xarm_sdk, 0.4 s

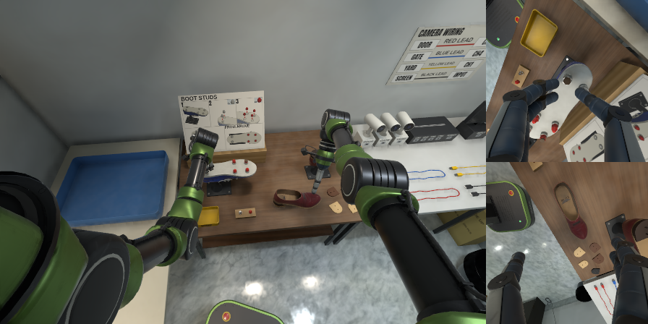R 673 -115 1065, 0 0 -100, 100 0 0, 126, tips 0 -75 146, 12 74 147, -12 74 147. L 630 352 1001, -1 -2 -100, 63 78 -3, 24, tips 0 21 145, 12 -20 146, -12 -20 146. Base. Camera 108 22 1817, 58 17 -80, 28 -96 0
right.set_servo_cartesian([672.5, -115.4, 1064.6, -179.8, 0.1, 90.0])
right.set_gripper_position(850)
right.move_thumb(0.0, -74.8, 145.6)
right.move_index(11.5, 73.6, 146.7)
right.move_middle(-11.5, 73.6, 146.7)
left.set_servo_cartesian([630.1, 352.0, 1001.0, -178.5, 0.1, 141.0])
left.set_gripper_position(160)
left.move_thumb(0.0, 20.7, 144.9)
left.move_index(11.5, -20.0, 146.1)
left.move_middle(-11.5, -20.0, 146.1)
base.move(0.0, 0.0, 0.0)

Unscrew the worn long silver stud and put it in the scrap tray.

right.set_servo_cartesian([672.6, -115.4, 1064.4, -179.8, 0.1, 90.0])
left.set_servo_cartesian([626.3, 352.1, 964.5, -178.4, 0.1, 139.2])
left.set_gripper_position(169)
left.move_thumb(0.0, 21.5, 145.1)
left.move_index(11.5, -20.7, 146.2)
left.move_middle(-11.5, -20.7, 146.2)
